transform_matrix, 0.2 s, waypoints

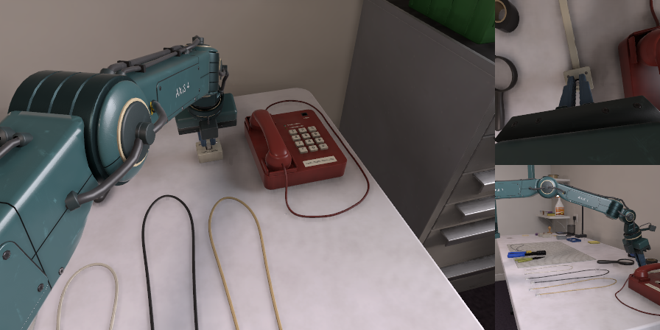R 671 318 46, 28 28 -92, 71 -70 0, 8. Camera 238 -65 489, 62 41 -67, 53 -85 -3
matrix: 0.647 0.711 0.275 0.671 0.656 -0.703 0.275 0.318 0.389 0.002 -0.921 0.046; gripper: 0.008

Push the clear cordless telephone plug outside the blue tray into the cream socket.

matrix: 0.647 0.711 0.276 0.671 0.655 -0.703 0.275 0.318 0.390 0.003 -0.921 0.042; gripper: 0.000
